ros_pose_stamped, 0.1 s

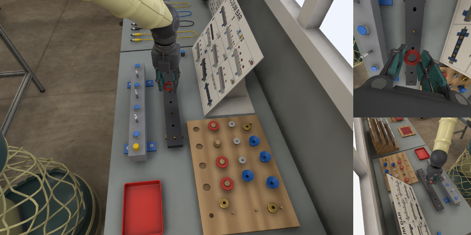R 758 -187 110, 0 -1 -100, 75 -67 0, 35. Camera 485 -692 668, 31 52 -80, 84 -54 -3
pose: {position: {x: 0.7580, y: -0.1872, z: 0.1102}, orientation: {x: 0.913, y: 0.409, z: -0.001, w: 0.003}}
gripper: {position: 0.0353}

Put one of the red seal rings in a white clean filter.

pose: {position: {x: 0.7506, y: -0.1366, z: 0.1213}, orientation: {x: 0.908, y: 0.418, z: 0.000, w: 0.000}}
gripper: {position: 0.0004}
